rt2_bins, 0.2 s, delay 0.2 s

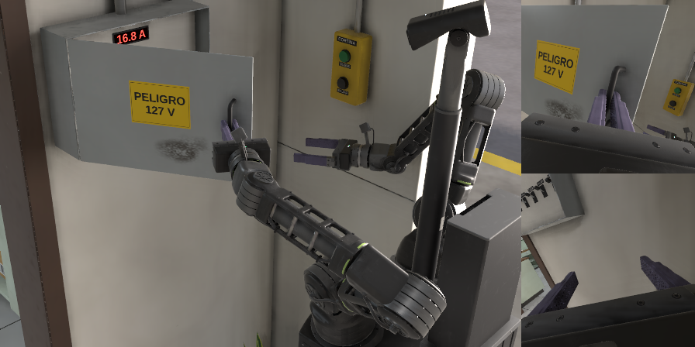R 521 -212 1084, 90 44 -7, 43 -90 -4, 110. L 347 237 1349, 85 -51 8, -52 -86 0, 10. Camera -681 1180 1974, 62 -63 -47, -70 -71 2

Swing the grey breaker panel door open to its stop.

0 128 128 128 128 128 128 0 118 164 128 127 126 126 255
